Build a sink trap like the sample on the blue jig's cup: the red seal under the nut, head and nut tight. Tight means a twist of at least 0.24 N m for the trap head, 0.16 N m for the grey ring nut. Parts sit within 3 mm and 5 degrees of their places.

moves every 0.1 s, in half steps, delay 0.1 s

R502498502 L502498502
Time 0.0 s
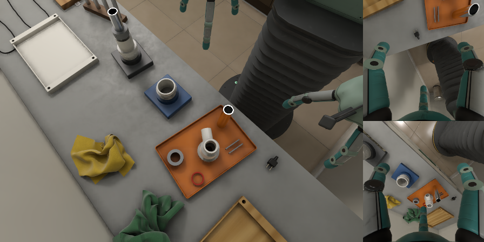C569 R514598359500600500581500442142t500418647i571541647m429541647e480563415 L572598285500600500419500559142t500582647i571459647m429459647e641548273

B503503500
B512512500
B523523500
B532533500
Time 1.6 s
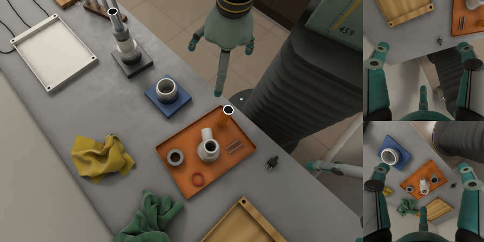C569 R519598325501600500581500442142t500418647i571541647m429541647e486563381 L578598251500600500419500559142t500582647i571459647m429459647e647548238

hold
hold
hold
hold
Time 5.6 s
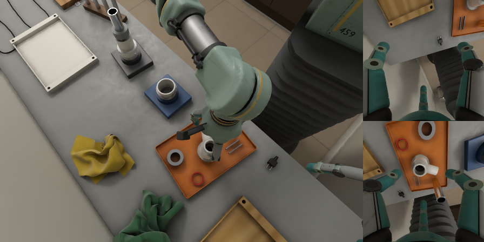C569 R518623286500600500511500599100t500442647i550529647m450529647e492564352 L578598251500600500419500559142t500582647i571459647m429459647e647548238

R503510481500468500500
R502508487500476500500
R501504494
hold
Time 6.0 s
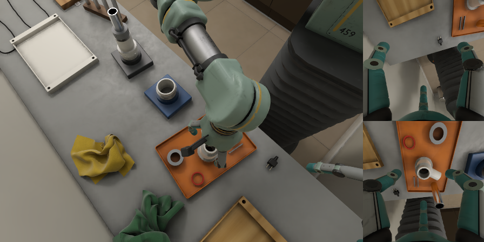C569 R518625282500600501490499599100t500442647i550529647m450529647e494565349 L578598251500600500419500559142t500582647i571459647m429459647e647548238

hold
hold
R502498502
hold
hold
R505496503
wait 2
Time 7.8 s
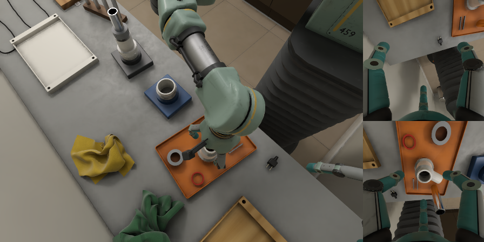C569 R518631282500600501488499599088t500447647i545526647m455526647e493568348 L578598251500600500419500559142t500582647i571459647m429459647e647548238

R502562502t500503500i499499500m501499500
R503558504t500511499i488493499m512493499
R501552504t500499500i505503501m495503501
R501540504
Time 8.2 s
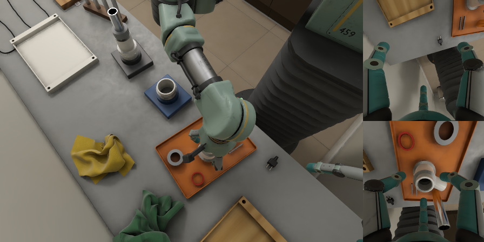C569 R518641282500600501488499599078t500451647i540523646m460523646e493575348 L578598251500600500419500559142t500582647i571459647m429459647e647548238

R501530504
hold
R500506502i501500500
hold
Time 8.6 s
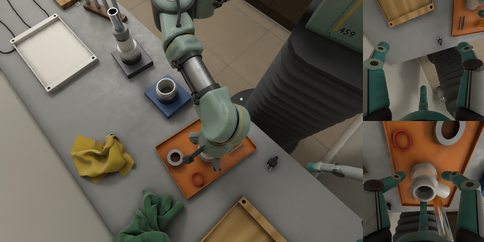C569 R518648283500600501488499599084t500450646i544525647m457525647e493578348 L578598251500600500419500559142t500582647i571459647m429459647e647548238

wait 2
Rt500505500i496498500m504498500
hold
Rt500505500i496498500m504497500
Rt500505500i496498500m504497500
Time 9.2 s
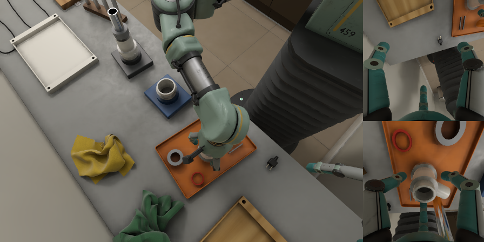C569 R518648283500600500488500599079t500453646i541524647m459524647e493578348 L578598251500600500419500559142t500582647i571459647m429459647e647548238

Rt500505500i496498500m504497500
Rt500505500i495497500m505497500
Rt500505500i495497500m505498500
Rt500505500i495497500m505497500
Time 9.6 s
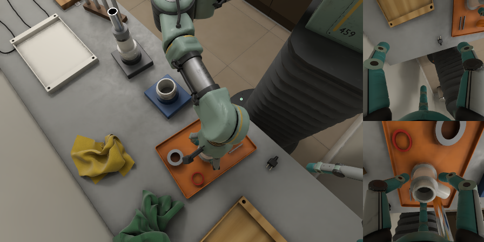C569 R518648283500600500488500599068t500459647i537521647m463521647e493578348 L578598251500600500419500559142t500582647i571459647m429459647e647548238

Rt500505500i495497500m505497500
Rt500505500i495497500m505497500
Rt500505500i495497500m505497500
Rt500500501i500500499m505497499
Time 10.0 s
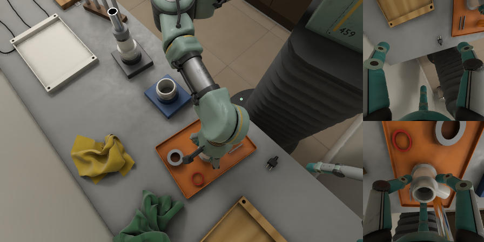C569 R518648283500600500488500599056t500465647i532518647m469518647e493578348 L578598251500600500419500559142t500582647i571459647m429459647e647548238

Rt500507498i490494497m510495497
Rt500521492i473484488m526485488
Rt500533484i459477476m538478476
Rt500535482i457476472m541477472
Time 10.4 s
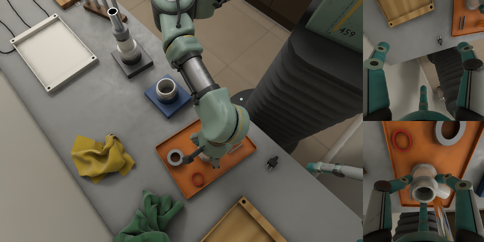C569 R518648283500600500488500599052t500467646i531517647m471516647e493578348 L578598251500600500419500559142t500582647i571459647m429459647e647548238

hold
Rt500533483m541477472
R502494502t500532484i458475472
R502486502
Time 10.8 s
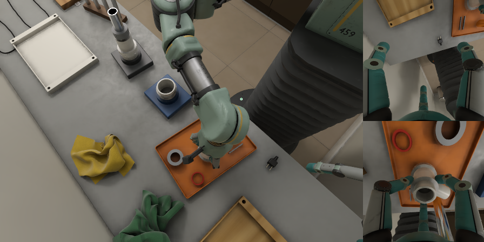C569 R518648283500600500488500599050t500469645i530518646m472517646e493579348 L578598251500600500419500559142t500582647i571459647m429459647e647548238

R502472502
R501454504
R501436504
R499416504500498500500
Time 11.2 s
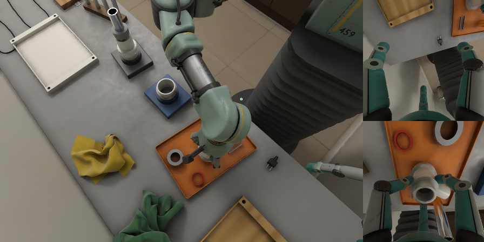C569 R518646283500600500487500599050t500469645i530518646m472517646e493577348 L578598251500600500419500559142t500582647i571459647m429459647e647548238

R497406507500494500500t500528486i454482472m544481472
R491414516500482500500
R485430527500468500500
R480450534500458500500
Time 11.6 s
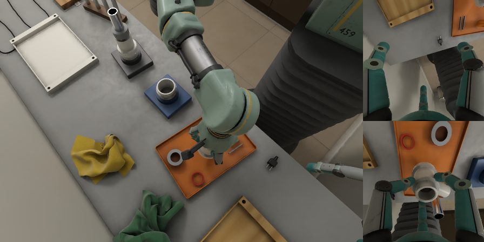C569 R517632283500600500484500599048t500472644i532514646m469514646e493568350 L578598251500600500419500559142t500582647i571459647m429459647e647548238

R477466539500454500500t500527487i453483472m545482472
R473476541500452500500
R473478541500452500500
R473480541500452500500
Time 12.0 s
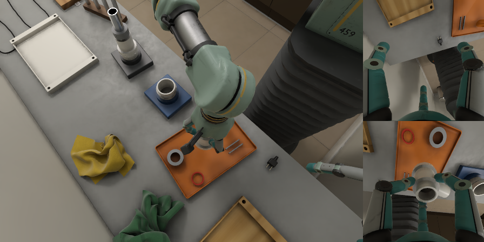C569 R513625289500600500461500592048t500473644i532515646m469514646e491563357 L578598251500600500419500559142t500582647i571459647m429459647e647548238

R473480540500452500500t500525488m546483471
R475482539500452500500
R472480538500452502500
R472480538500452502500t500524489i453482471m547483471
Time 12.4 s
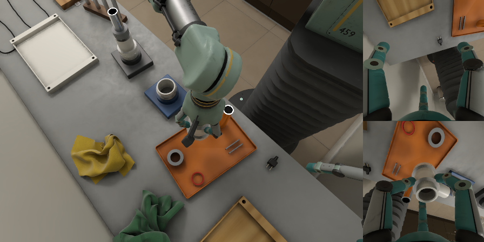C569 R509622296500600500437500578048t500473644i532516646m469515646e489560364 L578598251500600500419500559142t500582647i571459647m429459647e647548238

R473480540500452502500
R473480540502452500500
R473480540502452500500t500523490i453483471m547483471
R473480540500452500500
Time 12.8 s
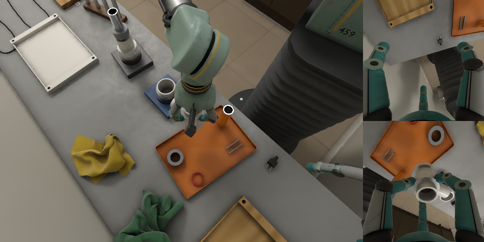C569 R504620302499600500418500558048t500473644i532516646m469515646e488558371 L578598251500600500419500559142t500582647i571459647m429459647e647548238

R473482540500452500500
R475488541500452500500
R475492543500452500500t500522490i453483471m547484470
R475498543500452500500
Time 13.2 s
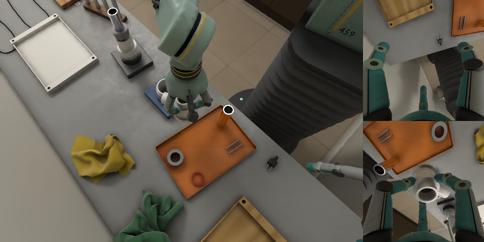C569 R499617308500600500406500534048t500473644i532516646m469515646e488556379 L578598251500600500419500559142t500582647i571459647m429459647e647548238

R475500543500452500500
R477502541500452502500t500521491i452484471m548484471
R477502541500452502500
R477502543500452502500
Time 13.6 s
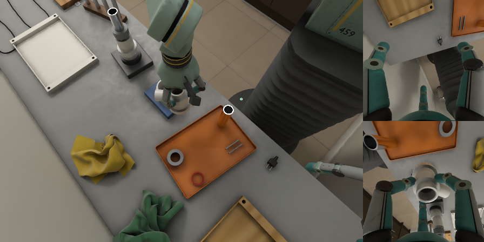C569 R495618315500600500400500507048t500473644i532516646m469515646e487556386 L578598251500600500419500559142t500582647i571459647m429459647e647548238

R475502543500452500500t500520491m548485470
R475502543500450500500
R475500541500450500500
R475500539500452500500t500519492i452485470
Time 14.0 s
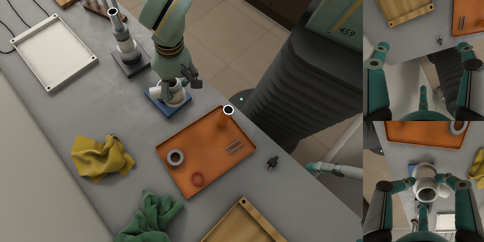C569 R490619322500600499402500479048t500473644i532516646m469516646e487557393 L578598251500600500419500559142t500582647i571459647m429459647e647548238

R475500539502452500500
R475500539502452502500
R477500541500452502500t500518493m548485470
R479502538500456502500
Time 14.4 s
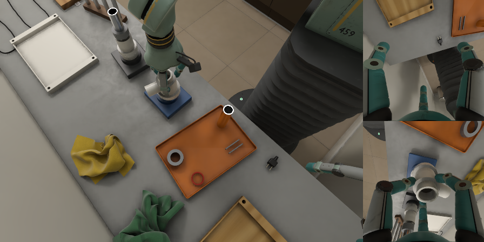C569 R486619329500600500412500453048t500473644i532517646m470516646e488558400 L578598251500600500419500559142t500582647i571459647m429459647e647548238

R480502534500460500500
R485500527500468500500t500517493i451486470m548486470
R489500520500476500500
hold
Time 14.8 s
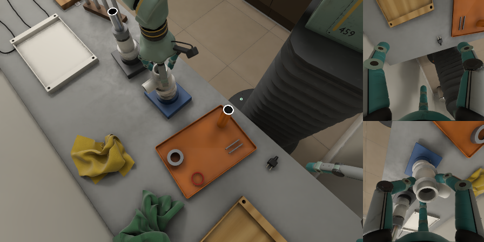C569 R482620335500600500425500434049t500473645i532517646m470516646e489559405 L578598251500600500419500559142t500582647i571459647m429459647e647548238

R499496506t500516493
Ri451486470
Rt500516494
Rt500515494m549486469
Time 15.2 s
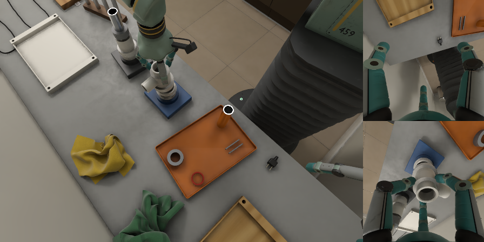C569 R481620336500600500429499430049t500473645i531517646m469516646e489560407 L578598251500600500419500559142t500582647i571459647m429459647e647548238

hold
R504498501
R504502501
R509506503498500502500
R511512504499500504500
R513516504497500505500
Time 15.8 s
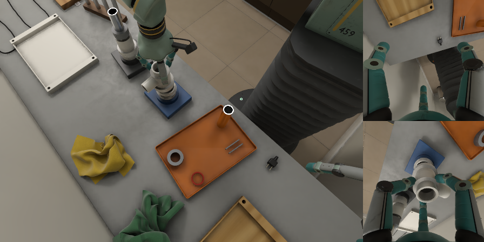C569 R481621336500600499429499430049t500473645i531517646m470516646e489560407 L578598251500600500419500559142t500582647i571459647m429459647e647548238

R513520506497500505500
R511518504497500505500
R509514504
R505508503
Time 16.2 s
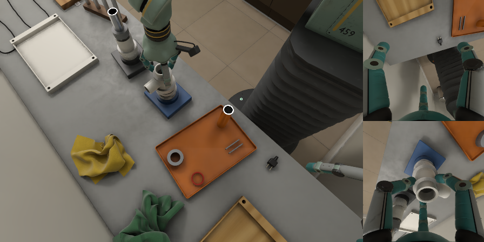C569 R483624337497600498429496430049t500473645i531517646m470516646e489562409 L578598251500600500419500559142t500582647i571459647m429459647e647548238

R504502501500500502500
R502500502
hold
hold
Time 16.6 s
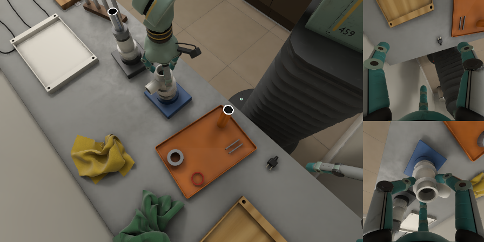C569 R483626337496600498429496430049t500473645i531517646m470516646e489563409 L578598251500600500419500559142t500582647i571459647m429459647e647548238

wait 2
R504498501
R504500499
R504502499
R504502499
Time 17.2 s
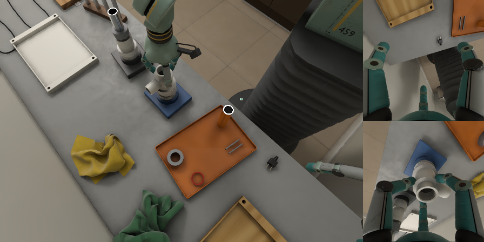C569 R483626337496600498429496430049t500473645i531517646m470516646e489563409 L578598251500600500419500559142t500582647i571459647m429459647e647548238

R504502501
R504502501
R504502501
R502502502
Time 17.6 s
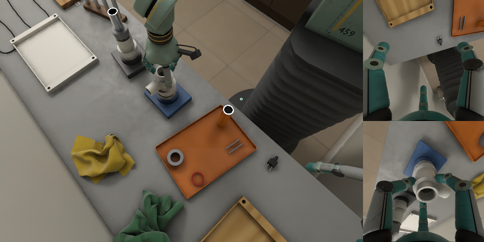C569 R483627337496600498429496430049t500473645i531517646m470516646e489563409 L578598251500600500419500559142t500582647i571459647m429459647e647548238

R502502502
R502502502
R504502501
R502504502
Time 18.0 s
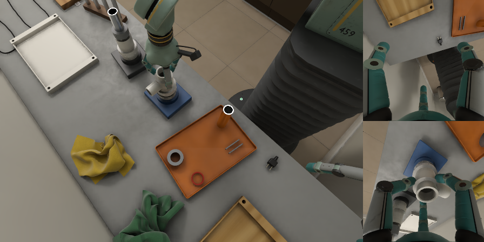C569 R483628337496600498429496430049t500473645i532517646m470517646e489564409 L578598251500600500419500559142t500582647i571459647m429459647e647548238

R502496502
hold
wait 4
R502496502500504500500
R504498501500518500500
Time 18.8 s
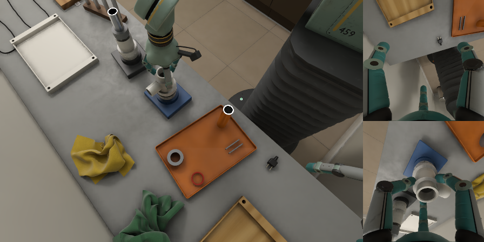C569 R483628337496600498429496430049t500473645i532517646m470517646e489564409 L578598251500600500419500559142t500582647i571459647m429459647e647548238

R504498501500532500500
R504500501500544500500
R504500499500550500500t500514495
R504502499500552500500
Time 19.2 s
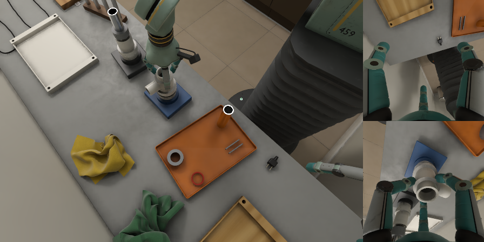C569 R483628337496600498420496440049t500473645i532517646m470517646e489564408 L578598251500600500419500559142t500582647i571459647m429459647e647548238

R504500499500552500500
R504500499500552500500
R504500499500552500500
R504500499500552500500i450486469
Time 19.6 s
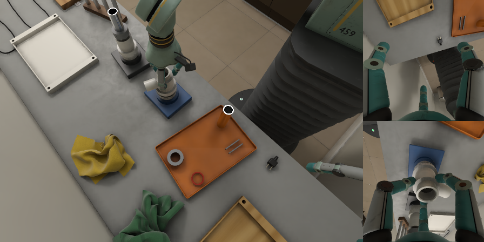C569 R484628336496600499406496466049t500473645i532517646m470517646e488564407 L578598251500600500419500559142t500582647i571459647m429459647e647548238

R504500499500552500500
R504500499500554500500
R502500500500554500500
R502500500502554500500
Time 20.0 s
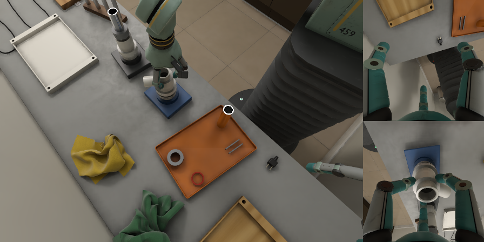C569 R484629336496600500400496494049t500473645i532517646m470517646e488565406 L578598251500600500419500559142t500582647i571459647m429459647e647548238

R502500500502552500500
R502500500500552500500
R502500500500552500500
R502500500500552500500
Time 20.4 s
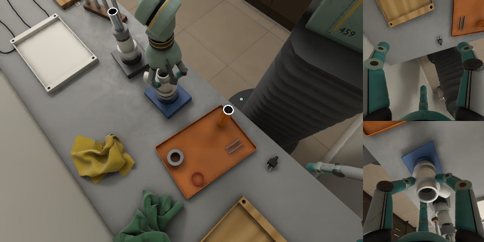C569 R484629335496600502403496523049t500473645i532517646m470517646e488565405 L578598251500600500419500559142t500582647i571459647m429459647e647548238

R502500500500552500500
R502500500500552500500
R502500500500554500500
R502500500500554500500
